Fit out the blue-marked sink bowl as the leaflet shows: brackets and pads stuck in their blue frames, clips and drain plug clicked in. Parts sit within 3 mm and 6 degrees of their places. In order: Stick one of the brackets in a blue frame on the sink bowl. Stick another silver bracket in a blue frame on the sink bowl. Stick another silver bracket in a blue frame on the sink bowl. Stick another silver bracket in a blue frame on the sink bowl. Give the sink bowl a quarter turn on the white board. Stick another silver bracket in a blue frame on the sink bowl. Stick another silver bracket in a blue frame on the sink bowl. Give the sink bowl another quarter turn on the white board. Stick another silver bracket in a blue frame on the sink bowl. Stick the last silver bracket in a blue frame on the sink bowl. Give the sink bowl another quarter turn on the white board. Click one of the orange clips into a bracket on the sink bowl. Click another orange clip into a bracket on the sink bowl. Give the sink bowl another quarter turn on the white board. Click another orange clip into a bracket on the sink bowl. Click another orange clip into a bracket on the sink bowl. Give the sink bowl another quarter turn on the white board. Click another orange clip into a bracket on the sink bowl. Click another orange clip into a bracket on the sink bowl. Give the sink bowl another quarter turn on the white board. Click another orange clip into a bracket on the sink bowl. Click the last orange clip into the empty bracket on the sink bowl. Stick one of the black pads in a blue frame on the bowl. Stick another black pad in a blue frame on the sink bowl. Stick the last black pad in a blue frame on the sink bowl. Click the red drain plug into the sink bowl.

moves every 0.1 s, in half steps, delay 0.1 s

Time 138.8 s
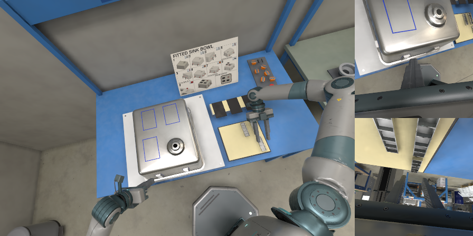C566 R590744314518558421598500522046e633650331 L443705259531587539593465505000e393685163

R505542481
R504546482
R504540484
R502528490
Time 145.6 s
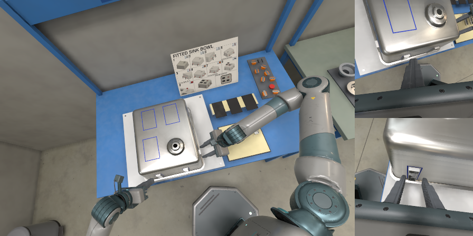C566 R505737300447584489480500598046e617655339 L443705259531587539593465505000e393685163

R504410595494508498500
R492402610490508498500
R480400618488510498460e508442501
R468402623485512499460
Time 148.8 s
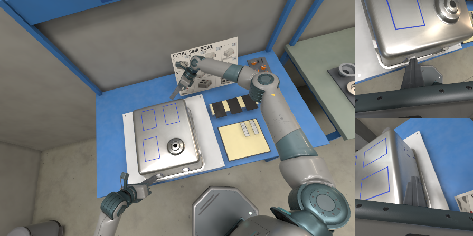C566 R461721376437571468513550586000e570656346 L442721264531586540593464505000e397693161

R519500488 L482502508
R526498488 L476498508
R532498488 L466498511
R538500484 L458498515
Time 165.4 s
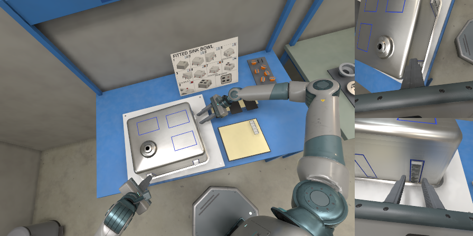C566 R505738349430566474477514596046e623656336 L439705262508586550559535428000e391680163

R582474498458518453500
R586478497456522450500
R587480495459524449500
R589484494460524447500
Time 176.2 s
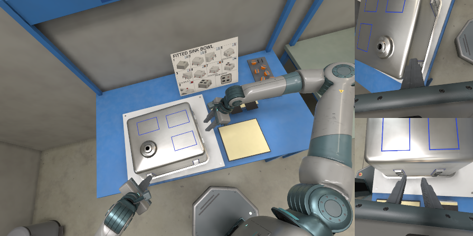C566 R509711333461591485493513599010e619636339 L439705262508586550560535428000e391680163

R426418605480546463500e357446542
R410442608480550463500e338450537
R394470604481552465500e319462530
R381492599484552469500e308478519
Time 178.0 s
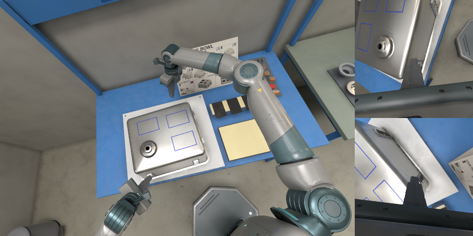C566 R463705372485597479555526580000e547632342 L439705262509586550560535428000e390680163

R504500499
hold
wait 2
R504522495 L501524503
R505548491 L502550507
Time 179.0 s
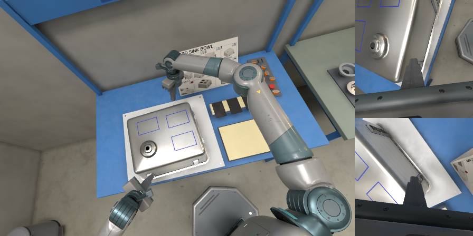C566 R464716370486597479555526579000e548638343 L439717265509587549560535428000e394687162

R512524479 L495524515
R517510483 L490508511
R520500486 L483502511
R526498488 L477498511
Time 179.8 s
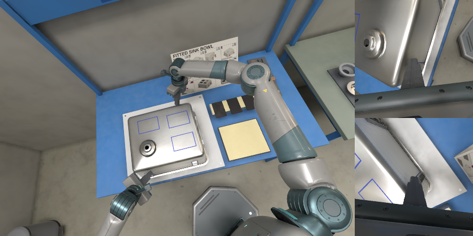C566 R470720367484597480556525579000e558638345 L434721269510587549559534427000e394687162

R543502475 L455500530
R542502473 L457500531
R541502470e533494503 L458500534
R541502470 L459502536
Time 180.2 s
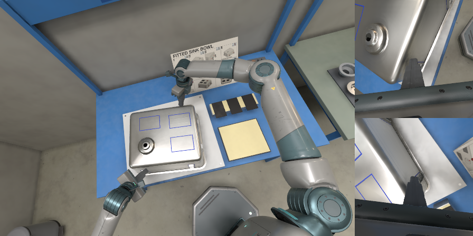C566 R477720365485597481556525579000e565637346 L427721272510587549559534427000e393685163

R539502468 L461500537
R540502466 L462502541
R537500462 L464502540
R536500460 L466502541
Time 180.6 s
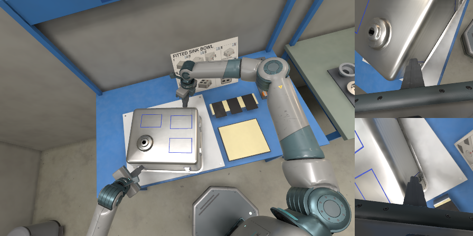C566 R482721362485597481556524579000e572636347 L421721277510587549559534427000e393685166

R532500458 L468502542
R532500458 L469502544
R528500457 L472502543
R527500455e528496499 L471502545
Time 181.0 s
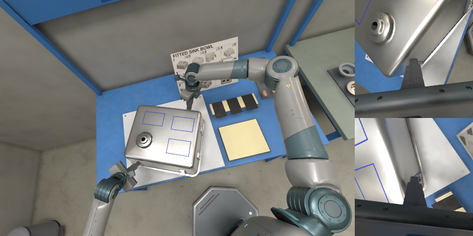C566 R488721357485597481556524579000e578635347 L416721282509587548559534427000e393684170

R528500453e523496500 L473502545
R526500452e522494499 L477500545
R525500449 L478500547
R523500449 L481500546
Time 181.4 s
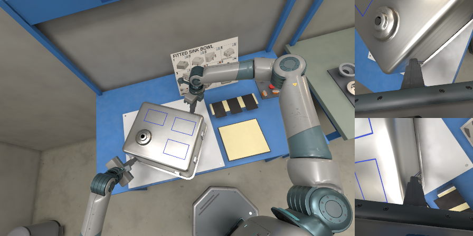C566 R493721351486597481556524579000e584634347 L411721289509587549559535427000e393683174

R519500447 L483500547
R519500447 L484500550
R517502447 L486498550
R517500447 L490498550
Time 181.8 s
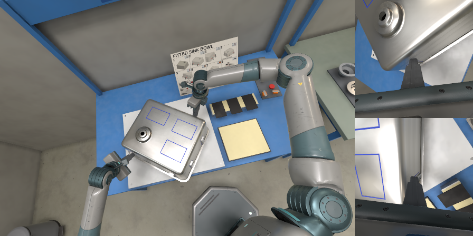C566 R496721346486597481556524579000e588633346 L407721294508587548560535428000e394682180

R515500448 L490498550
R515500446 L492498550
R513500447 L495498549
R511500447 L494500551
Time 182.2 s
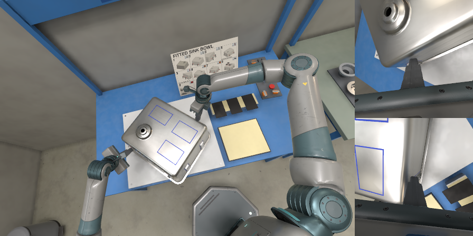C566 R500721339486597481556524579000e592633346 L404720301508587549560535428000e395681186

R510500444 L498502552
R507502447 L501502549
R503504444e496502501 L500500551
R502504441e497500501 L504498553
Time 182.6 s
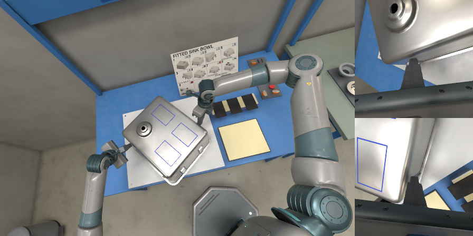C566 R502720333486597481557524579000e594633346 L402721307507587548560535428000e397680192

R499504438e493500502 L507494551
R499502438e493500502 L511496553
R496500441 L511498553
R491500442 L511496551
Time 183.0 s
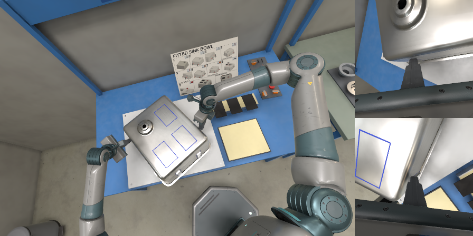C566 R503721326487597481557523579000e594632346 L400721314507587548560535428000e399679199

R490500441 L513496552
R487498442 L516496550
R486498444 L516496549
R484498445 L519496547
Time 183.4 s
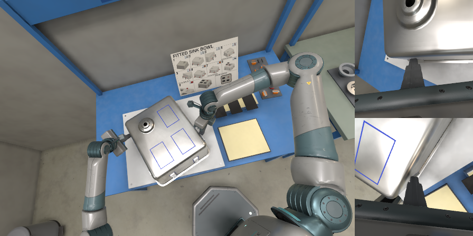C566 R504721318487597480557523579000e593632346 L399721321506587548560535428000e401677206

R481498446 L521496548
R479498448 L523496549
R478498449 L527494548
R478498454 L527494542
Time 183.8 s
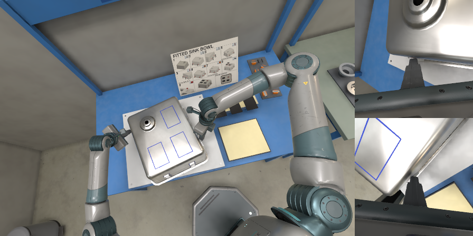C566 R503721311488597480556524579000e589632346 L399721328506587548560536428000e404676212

R478498460 L528494534
R479496469 L526494527
R482496479 L525494520
hold
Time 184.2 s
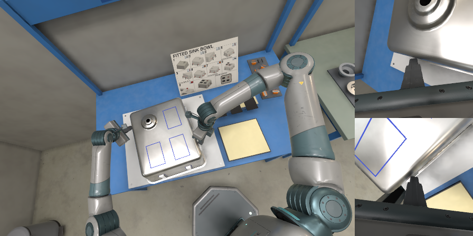C566 R501721306488597479556524579000e586632346 L400721333506587549560536428000e407675216

hold
hold
hold
R509490503499502502500e513492498 L502488490499500496500
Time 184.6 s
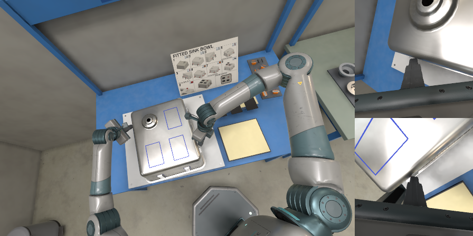C566 R501721305488597479556524579000e586632346 L401721334506587549560536428000e407675217

R528486510498506495500 L486482474499496496500
R544486527492514486500 L475472446496490492500
R549490541487524478540 L466468417493484489500
R543498558482534468540 L470468389490478481500
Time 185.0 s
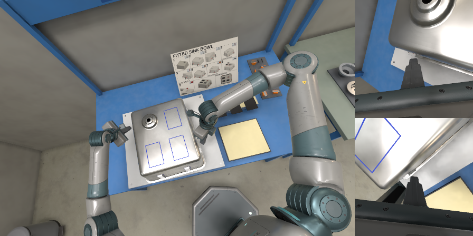C566 R507719310493597475564524573019e591631346 L397717326507588548565532432000e403674212

R536504571478542460540 L470470366487472478500e448496404
R535508579478546456510 L472470349483466477500
R537508579477546453500 L473470339481462476500
R539506574480542456500e464508504 L477470336480458478500
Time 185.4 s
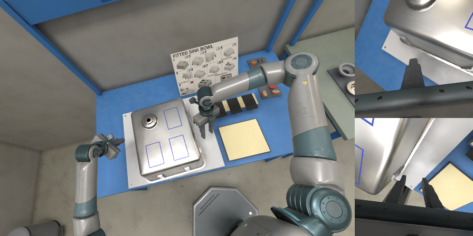C566 R512721321507593464583515554044e589632346 L393713306509590543579520442000e395674194

R538508565485536460500e463506503 L478470332477454481500
R531512550489528471500 L478472332476452485500
R523516536493520478500 L478474332474448489500
R513512522 L477478334475446493500
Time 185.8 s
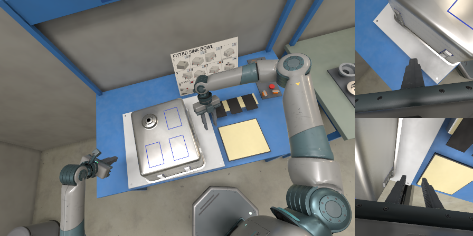C566 R518723331516587454593502537044e585634347 L389709279507594534593507463000e389672175

L477476334475444497500
L480478333476442502500
R503500499501500498500 L482476332477442504500
L487472331478442509500e492458393
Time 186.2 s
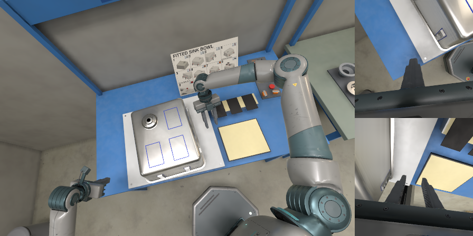C566 R518724332518586453593500536044e584634347 L385705249496598521600505498000e387669157

L492468335481446510500e495440392
L500464355484454509500e498440401
L507462377488466509500
L508464407492478505500
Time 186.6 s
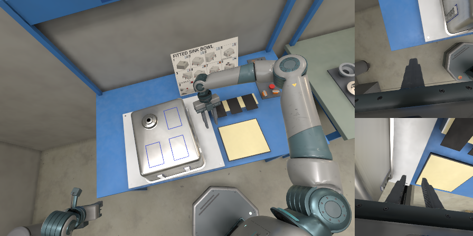C566 R518724332518586453593500536044e584634347 L385700228487598512597510520000e386660139

L509470435495486502500e504470459
L507480464e501474479
L504490482e500486494
hold
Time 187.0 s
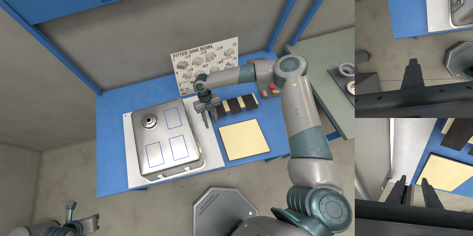C566 R518724332518586453593500536044e584634347 L385697220485598509596512526000e387655133

hold
hold
B500497499
B502490496
B504479492
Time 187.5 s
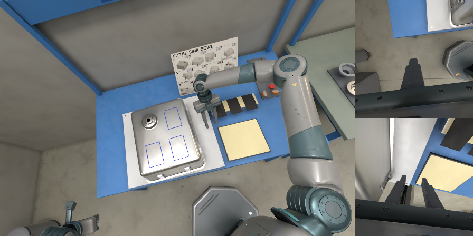C566 R519724332518586453594499535044e586634348 L386697221485598509596512526000e388655135

B505468488
B506458484
L509494505 B507450480
B509443478
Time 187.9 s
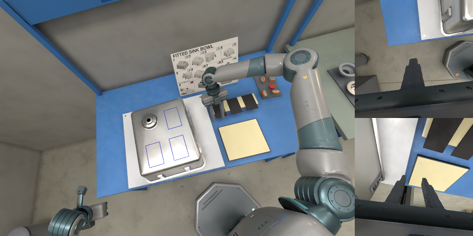C566 R534724345517586452595499532044e604635359 L397697239486598510597512522000e396655156

B509438476
B509434475
B509433474
B510434474
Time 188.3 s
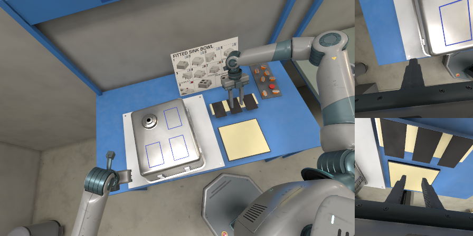C566 R563724367513586451597499525044e634634376 L418697271487598511598512515000e412655188

R503498499 B509437475
B508442477
B508448480
B507456483
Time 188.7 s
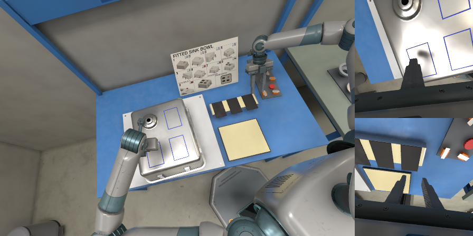C566 R594724386509586450598500518044e664634389 L443696301487598512599512507000e429655217

B505466486
B503476490
B502487495
hold
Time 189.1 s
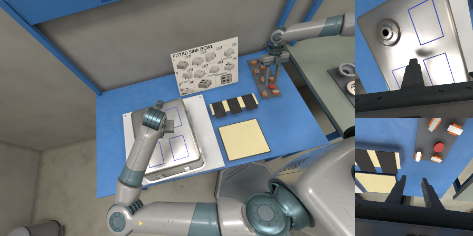C566 R610724395507586450599500514044e677634394 L456696315487598512599512504000e437655229

hold
hold
hold
hold
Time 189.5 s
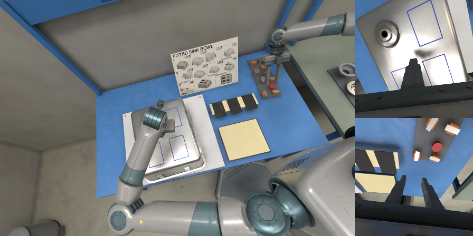C566 R609723394508586450599499514044e677634394 L454697314488598512599512504000e437655229

R504512499
R503526499
R501546498
R503562499502500501500
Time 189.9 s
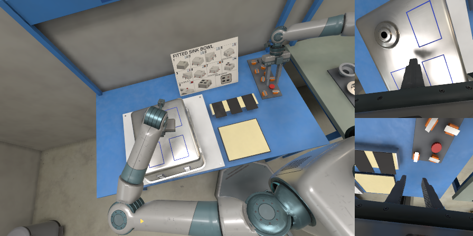C566 R610726394507586450599500514044e676636394 L455696315488598512599512504000e437655229

R504574499
R506576500
R504566499e482532504
R504550499
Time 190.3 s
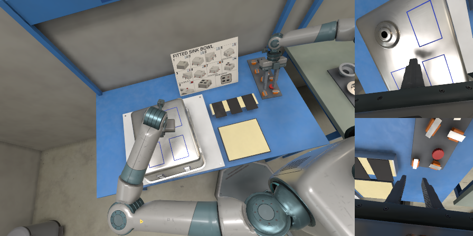C566 R610738395507586450599500514044e674643395 L455697315488598512599512504000e437655229

R503528499
hold
hold
hold
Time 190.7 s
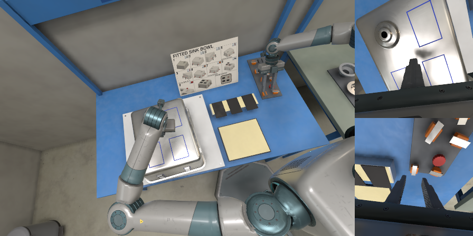C566 R610743395507587451599500514044e673644395 L455697315488598512599512504000e437655229

R501516492
R500532487499500502500
R499548485
R500550489
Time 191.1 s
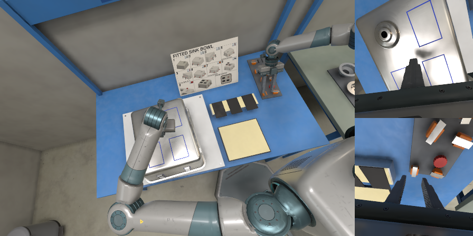C566 R610747393507586450599500514044e673647395 L455697315488598512599512504000e437655229

R500542494
R501530496
R501516496502502501500
R501508496502502501460
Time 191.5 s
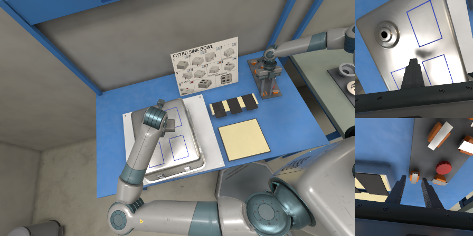C566 R610753393506587450599501514044e672650395 L455697315488598512599512504000e437655229

R501502496500500500460
R501500498500500500460
R501498498500500500490
R501498498500500500490
